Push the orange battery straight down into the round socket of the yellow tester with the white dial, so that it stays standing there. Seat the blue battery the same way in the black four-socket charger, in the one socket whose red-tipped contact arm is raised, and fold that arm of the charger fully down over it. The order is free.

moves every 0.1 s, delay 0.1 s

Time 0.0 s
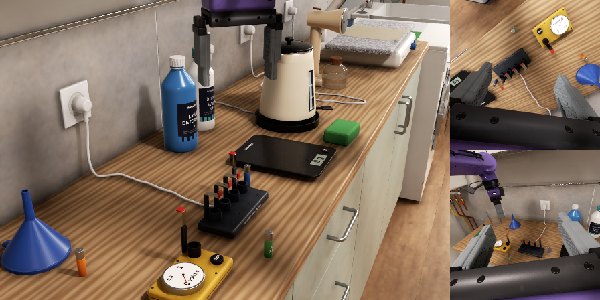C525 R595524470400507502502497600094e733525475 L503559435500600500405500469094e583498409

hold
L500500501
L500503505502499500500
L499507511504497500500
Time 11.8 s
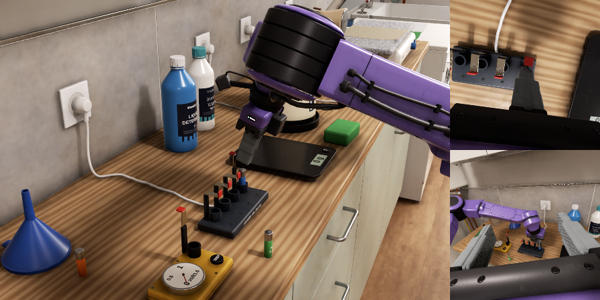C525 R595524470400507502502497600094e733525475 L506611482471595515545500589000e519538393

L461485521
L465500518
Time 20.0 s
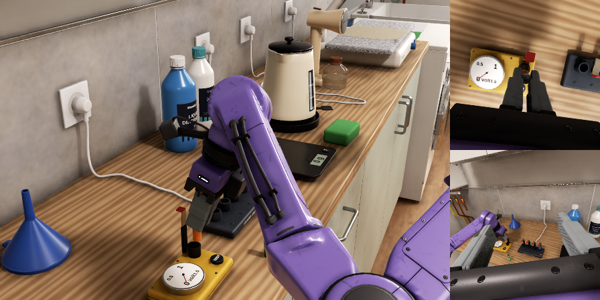C525 R595524470400507502502497600094e733525475 L487616426470594515544500590012e532594344

L496506502
L498506501
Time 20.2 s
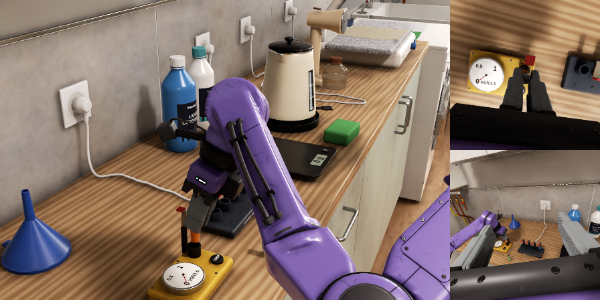C525 R595524470400507502502497600094e733525475 L486617426470594515544500590012e531594345

L499507500
L500507500
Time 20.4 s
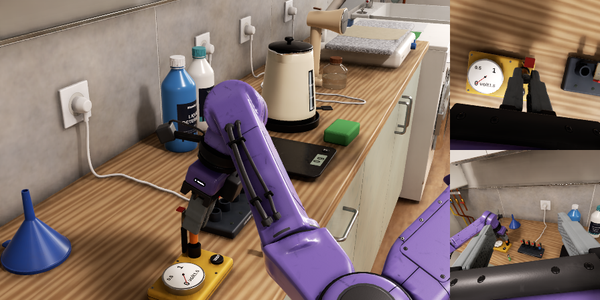C525 R595524470400507502502497600094e733525475 L486618426470594515544500590012e532595345

L500508500
L500508500
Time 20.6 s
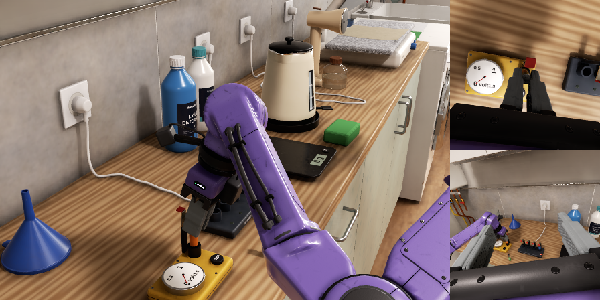C525 R595524470400507502502497600094e733525475 L486619426470594515544500590012e532595344

L500508500
L500508500
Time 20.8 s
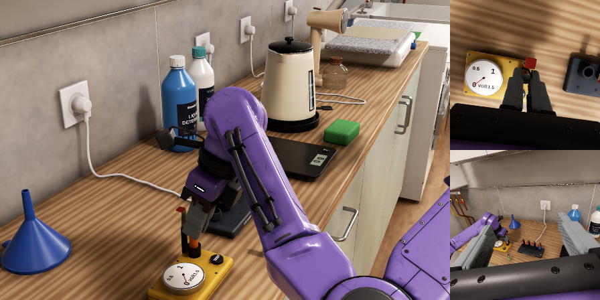C525 R595524470400507502502497600094e733525475 L486620426470594515545500590012e532596344

L501508500
L500508500
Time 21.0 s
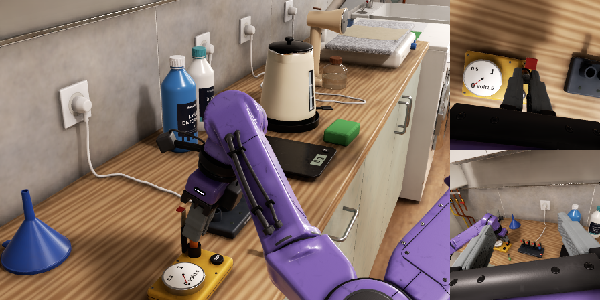C525 R595524470400507502502497600094e733525475 L486621426470594515544500590012e533596344

L500508500
L500507500500501500500
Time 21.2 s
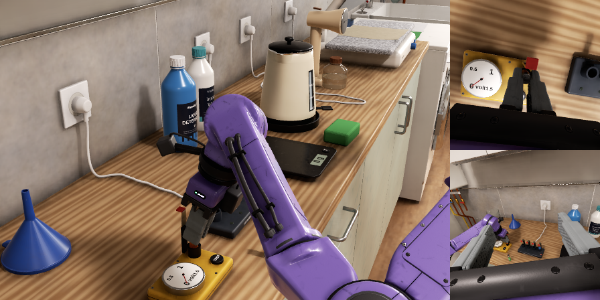C525 R595524470400507502502497600094e733525475 L486623426470594515544500590012e533596344

L501506500
L501504500
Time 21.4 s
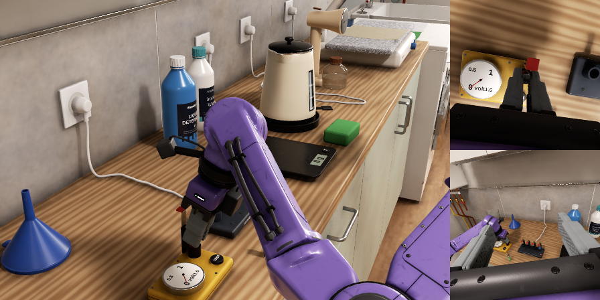C525 R595524470400507502502497600094e733525475 L486623426469594516545500589012e533597344

hold
L500500500
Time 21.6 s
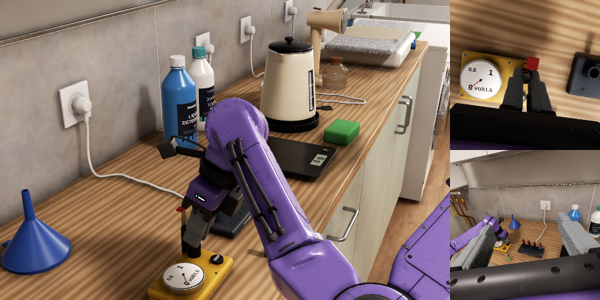C525 R595524470400507502502497600094e733525475 L486623426469594516545500589012e534597344

hold
hold
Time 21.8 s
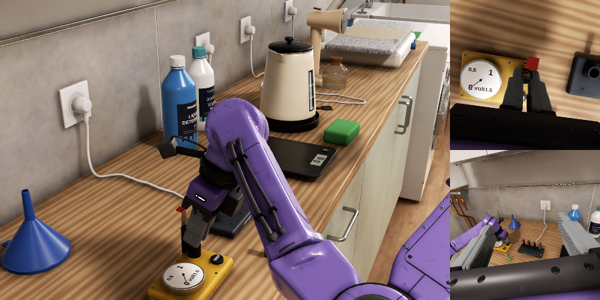C525 R595524470400507502502497600094e733525475 L486623426469594516545500589012e533597344

hold
hold
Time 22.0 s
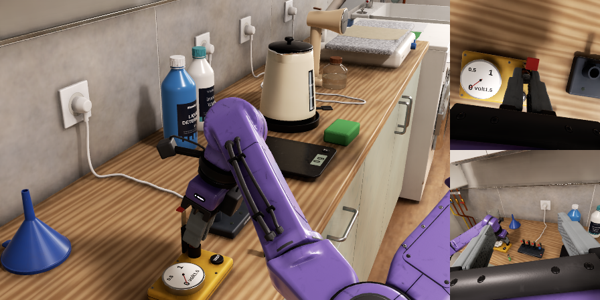C525 R595524470400507502502497600094e733525475 L486623426470594516545500589012e533597344

hold
L500500500500500500514
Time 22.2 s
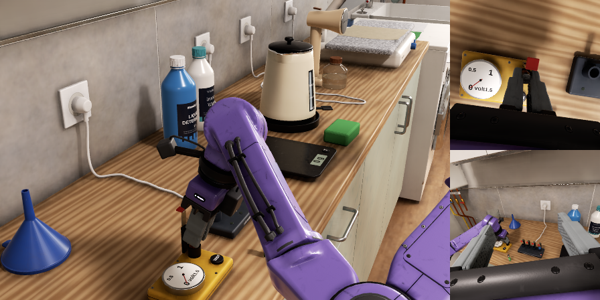C525 R595524470400507502502497600094e733525475 L486623426470594516545500589012e533597344

L500500500500500500512
hold
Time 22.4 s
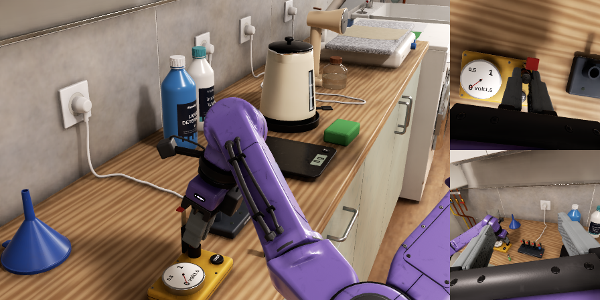C525 R595524470400507502502497600094e733525475 L486623426470594516545500589024e533597344

hold
L501496500
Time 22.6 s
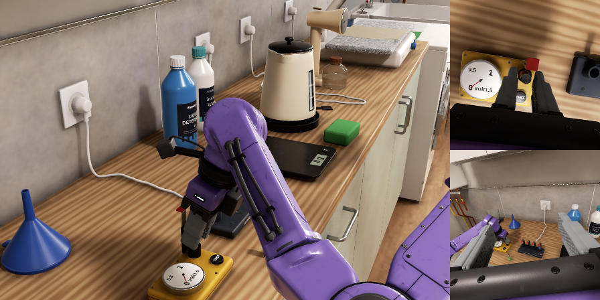C525 R595524470400507502502497600094e733525475 L486623426470594516545500589024e533597344

L503487499
L505475498
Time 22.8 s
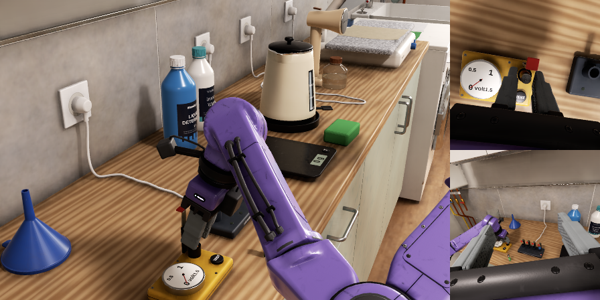C525 R595524470400507502502497600094e733525475 L486622426470594516545500589024e533596344

L507463496
L512455494499500500519
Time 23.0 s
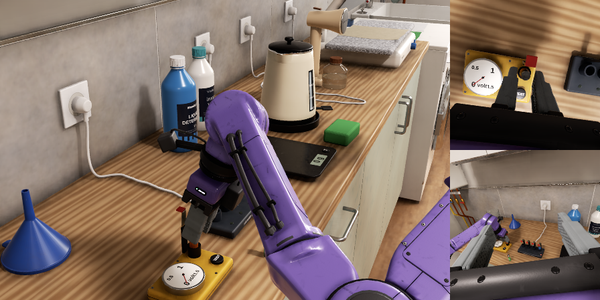C525 R595524470400507502502497600094e733525475 L487617426470594516545500589024e532595344

L521451491
L530452488499500500540
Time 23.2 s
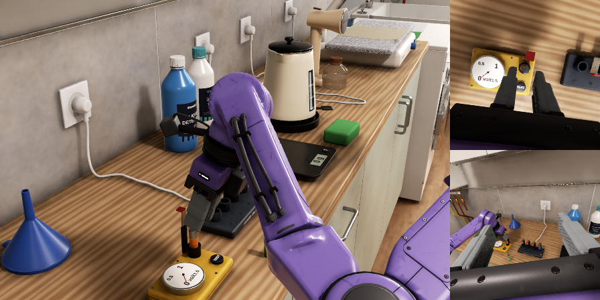C525 R595524470400507502502497600094e733525475 L489610425470594515545500589043e531592344

L538459485500500500540
L541467483500500500528
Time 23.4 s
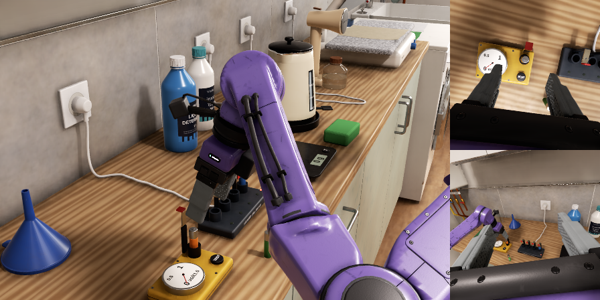C525 R595524470400507502502497600094e733525475 L494603423469594515545500589083e531590342

L541475483
L534483486
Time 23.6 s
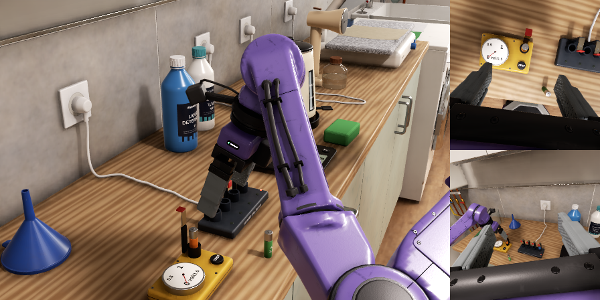C525 R595524470400507502502497600094e733525475 L501599420469594516545500589094e532589340

L522490491
hold
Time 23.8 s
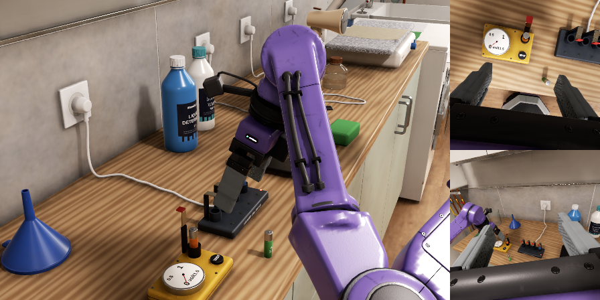C525 R595524470400507502502497600094e733525475 L505596418469594516545500589094e533589339

hold
hold
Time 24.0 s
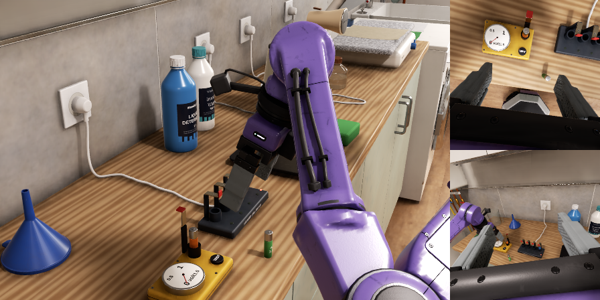C525 R595524470400507502502497600094e733525475 L506596418469594516545500589094e534589339

hold
hold
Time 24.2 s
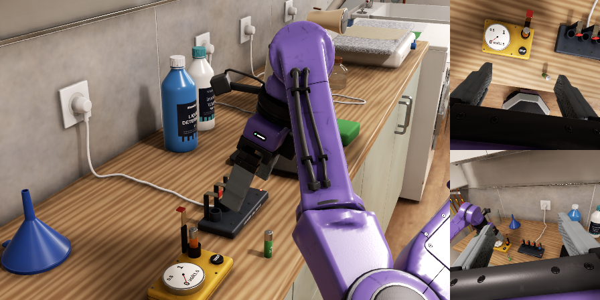C525 R595524470400507502502497600094e733525475 L506596418469594515545500589094e534588339

hold
hold
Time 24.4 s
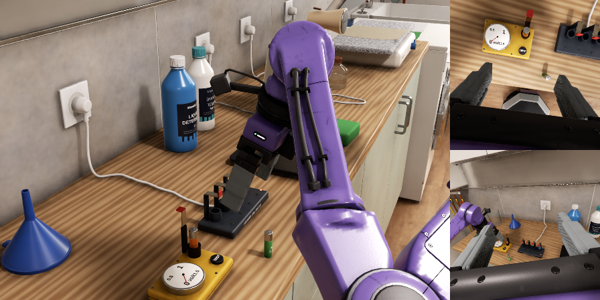C525 R595524470400507502502497600094e733525475 L506596418469594515545500589094e533588339

hold
hold
